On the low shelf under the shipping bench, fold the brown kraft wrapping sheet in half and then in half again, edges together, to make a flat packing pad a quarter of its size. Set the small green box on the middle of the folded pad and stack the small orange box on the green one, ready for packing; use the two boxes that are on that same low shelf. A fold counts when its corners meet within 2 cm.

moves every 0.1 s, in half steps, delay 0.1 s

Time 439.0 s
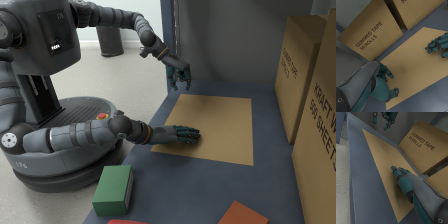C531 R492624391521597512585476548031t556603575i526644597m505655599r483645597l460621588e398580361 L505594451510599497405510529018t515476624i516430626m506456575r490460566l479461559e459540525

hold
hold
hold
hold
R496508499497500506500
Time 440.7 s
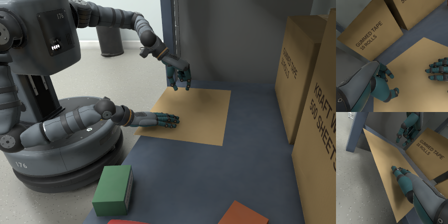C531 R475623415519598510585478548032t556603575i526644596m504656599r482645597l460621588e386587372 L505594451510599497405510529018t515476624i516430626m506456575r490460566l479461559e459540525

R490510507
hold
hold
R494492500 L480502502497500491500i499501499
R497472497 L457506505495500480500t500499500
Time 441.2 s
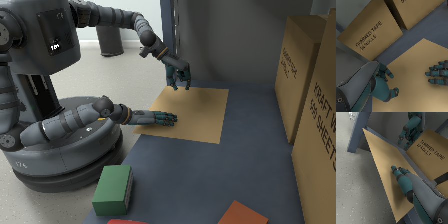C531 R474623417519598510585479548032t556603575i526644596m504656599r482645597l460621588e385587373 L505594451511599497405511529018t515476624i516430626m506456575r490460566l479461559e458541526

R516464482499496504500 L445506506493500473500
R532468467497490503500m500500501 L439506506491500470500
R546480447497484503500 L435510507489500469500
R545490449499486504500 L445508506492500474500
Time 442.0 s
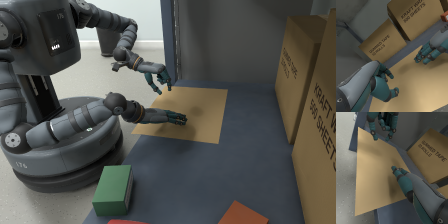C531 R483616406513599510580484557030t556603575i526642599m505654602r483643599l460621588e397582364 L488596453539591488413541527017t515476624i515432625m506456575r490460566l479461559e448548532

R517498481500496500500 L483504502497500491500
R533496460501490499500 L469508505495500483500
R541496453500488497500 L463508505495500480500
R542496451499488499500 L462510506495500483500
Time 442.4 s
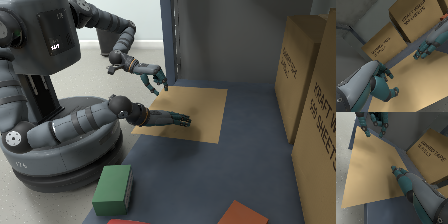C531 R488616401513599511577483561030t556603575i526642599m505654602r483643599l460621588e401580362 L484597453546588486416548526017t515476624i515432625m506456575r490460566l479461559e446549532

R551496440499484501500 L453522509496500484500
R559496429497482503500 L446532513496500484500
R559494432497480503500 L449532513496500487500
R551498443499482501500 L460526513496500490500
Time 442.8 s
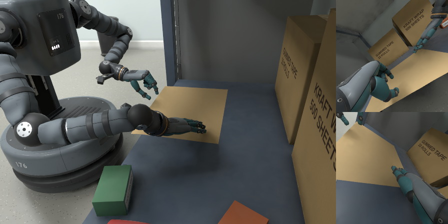C531 R500615387510599511569485570030t556603575i526642599m505654602r483643599l460621588e413573359 L474602456556581483423559524017t515476624i515432625m506456575r490460566l479461559e441555532

R536514460499488501500 L479514507
R520532475 L493504501
R509536489
R501530496
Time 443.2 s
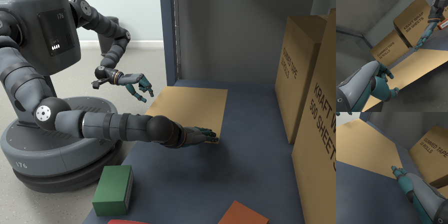C531 R507620380508599511564486576030t556603575i526642599m505654602r483643599l460621588e427565363 L470604457559579482425561523017t515476624i515432625m506456575r490460566l479461559e438558532

R499518499499500499500
hold
hold
hold
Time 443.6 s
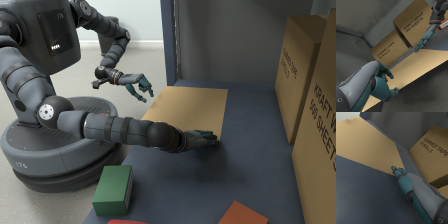C531 R507622379511599512563484576031t556603575i527643598m505656600r483644598l460621588e427565363 L470604457559579482425561523017t515476624i515432625m506456575r490460566l479461559e438558532

hold
hold
L506514497
L513530496
L518534496e513508488
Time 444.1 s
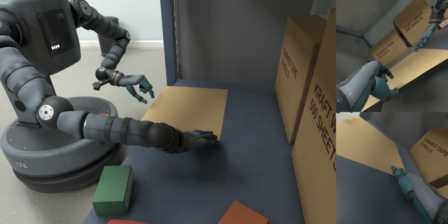C531 R507622380511599512563484576031t556603575i527643598m505656600r483644598l460621588e427565363 L471607456559579482425561523017t515476624i515432625m506456575r490460566l479461559e438558532

L521528493
L526518492500502500500
L526508492
L517504495
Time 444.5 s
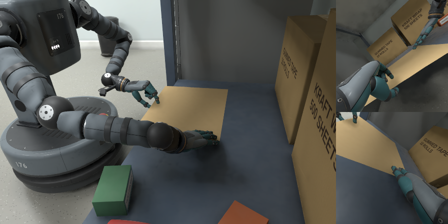C531 R508622380511599512563484576031t556603575i527643598m505656600r483644598l460621588e427565363 L476612455559579481425562524017t515476624i515432625m506456575r490460566l479461559e440560529

hold
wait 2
Lt500496500i500503500
hold
hold
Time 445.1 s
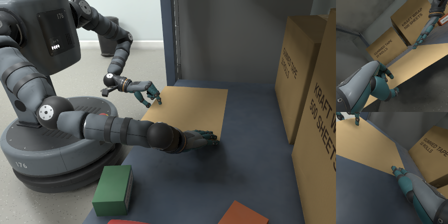C531 R507622380511599512563484576031t556603575i527643598m505656600r483644598l460621588e427565363 L478612455559579481425561524013t515473624i515433625m506456575r490460566l479461559e441560529

Lt500497500i500503500
Lt500497500i500503500
Li500503500
Lt499497500i500503500
Lt499497500i500503500
Lt500497500i501503500
Lt500497500i500504500
Lt500497500
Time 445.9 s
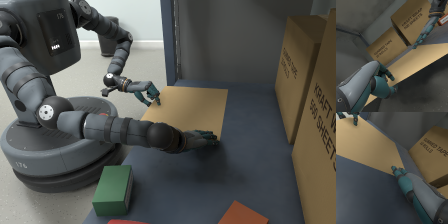C531 R507622380511599512563484576031t556603575i527643598m505656600r483644598l460621588e427565363 L478612455559579481425561524004t515467624i516439625m506456575r490460566l479461559e441560529

Lt500497500i500503500
Lt500496500i500504500
hold
Lt500496500i500504500
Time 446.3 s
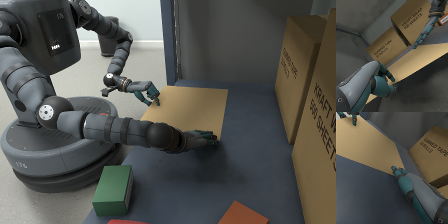C531 R507622380511599512563484576031t556603575i527643598m505656600r483644598l460621588e427565363 L478612455559579481425561524000t515463624i516443625m506456575r490460566l479461559e441560529

Lt500496500i501505500
Lt500496500
Lt500496500i501506499
Lt500495500i501507498
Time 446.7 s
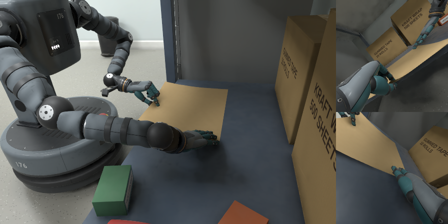C531 R507622380511599512563484576031t556603575i527643598m505656600r483644598l460621588e427565363 L478612455559579481425561524000t515460625i516446626m506456575r490460566l479461559e441560529

Lt500494500
Li501504499
Lt500493497i501507498m500500499
Lt501487495i502514495m500500497r500499498l500500498
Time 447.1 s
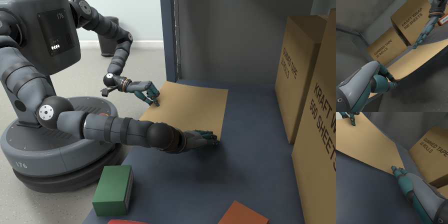C531 R507622379511599512563484576031t556603575i527643598m505656600r483644598l460621588e427565363 L478612455559579481425561524000t515459626i516446626m506456575r490460566l479461559e441560529

Lt501483494i503517493r500500497
Li503516494m500500497r500500497l501500497
Lm500500497r500500497
Lm500500497r500500497l501499498
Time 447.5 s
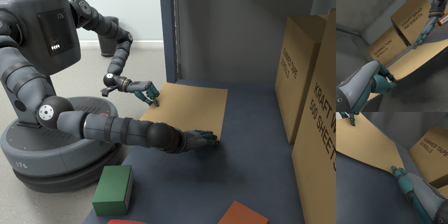C531 R507622380511599512563484576031t556603575i527643598m505656600r483644598l460621588e427565363 L478612455559579481425561524000t517460626i519447626m506456572r490460563l479460557e441560529

Lm500500497r500500497l500500498
Lm500500497r500500497l500500498
L500498500m500500497l500500498
L506482497501500501500m500500497r500499497l500499498
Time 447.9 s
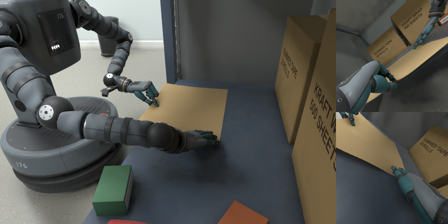C531 R507622380511599512563484576031t556603575i527643598m505656600r483644598l460621588e427565363 L478612455559579481425561524000t517460626i519447626m506456567r490460559l479460554e441560529

L516464493501498504500m500500497l500499498
L527448491501498507500m500500497
L533440491504500510500m500499498r500499499l500499499
L538440488507500519500l500499499
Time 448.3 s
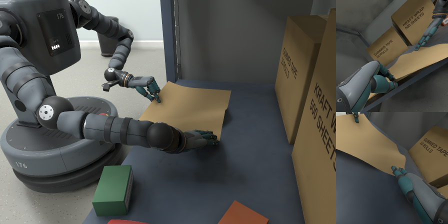C531 R507622380511599512563484576031t556603575i527643598m505656600r483644598l460621588e427565363 L482604453555582483422558524000t517460626i519447626m506456563r490459557l478459552e444555531

L543446487509500527500r499499499
L546450484511500531500r499499499
L548454484511500534500r499498499e546458484
R493508501 L547460483511500534500e547460477
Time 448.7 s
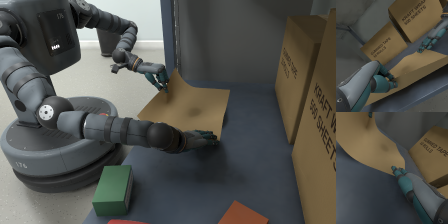C531 R508622379511599512563484576031t556603575i527643598m505656600r483644598l460621588e427565363 L490594451540591488413542527000t517460626i519447626m506455563r490458556l478458551e450549530

R489508503 L544464485511500534500r500499500
R482506504 L540470487512500536500
R474506505 L538474488511500537500
R472508505 L534478487509500536500
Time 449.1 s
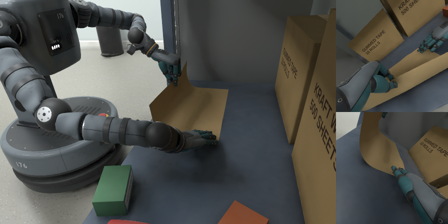C531 R506622380511599512564484575031t556603575i526643598m504656600r482644598l460621588e425566363 L500586448515599496406515529000t517460626i519447626m506455563r490457556l478458551e459541524

R472508508 L533482488511500534500
R469506508 L531488489511500534500
R466506508 L531494489511500534500
R463506511 L529502489511500534500
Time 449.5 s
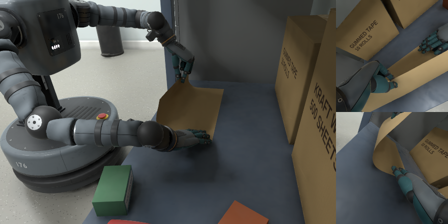C531 R501622382511599512564484575031t556603575i526643597m504656599r482644598l460621588e419570360 L507582446488599504405487529000t517460626i519447626m506455563r490457556l478458551e467537515

R460506511 L529510489511500534500
R464506509 L536530488511500531500
R472506508 L543550487509500524500
R480506505 L544564488507498516500
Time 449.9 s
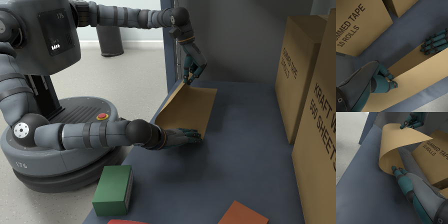C531 R494621384511599512564484575031t556603575i526643597m504656599r482644598l460621588e411573358 L513585443462592512412461528000t517460626i519447626m506455563r490457556l478458551e473536501

R486506503 L540572489503498506500
L528568492
L518560496
L511548500500500494500
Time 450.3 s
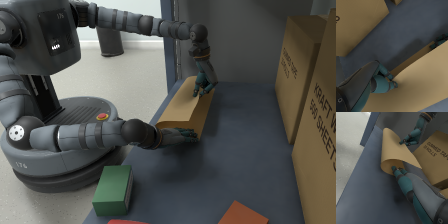C531 R492621384510599512564484575031t556603575i526643597m504656599r482644598l460621588e409574357 L521601441455588514416453526000t517460626i519447626m506455563r490457556l478458551e475542487

L503536500
L499520501499500496500
hold
hold
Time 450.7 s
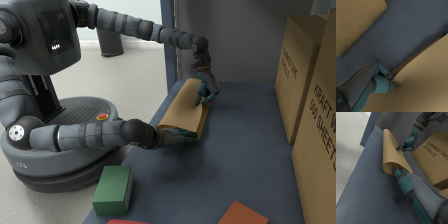C531 R492621384510599512564484575031t556603575i526643597m504656599r482644598l460621588e409574357 L522607441457589514415455527000t517460626i519447626m506455563r490457556l478458551e474544486

hold
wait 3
L500500503
hold
hold
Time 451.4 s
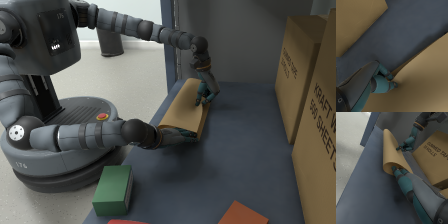C531 R492621384510599512564484575031t556603575i526643597m504656599r482644598l460621588e409574357 L522607441457589514415455527000t517460626i519447626m506455563r490457556l478458551e474544487

hold
L494506500
L493514498500498503500
L494518500
L497516500500500500500e500500494
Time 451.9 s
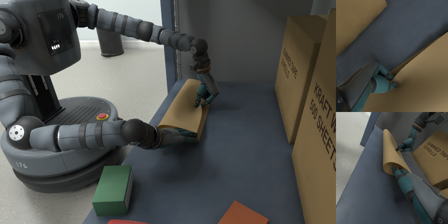C531 R492621384510599512564484575031t556603575i526643598m504656599r482644598l460621588e409574357 L522610441456589513415454526000t517460626i519448626m506455563r490457556l478458551e474545486

hold
hold
hold
R494496500
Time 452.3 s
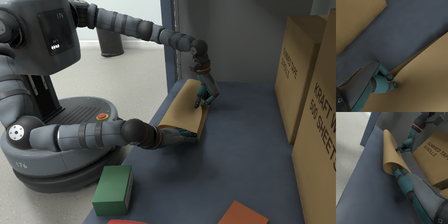C531 R492621384510599512564484576031t556603575i526643598m504656599r482644598l460621588e409573357 L522610441457589513415455526000t517461626i519449626m506455563r490457556l478458551e474545486

R494486497
R492486480 L496510501
R488490459
R484494443
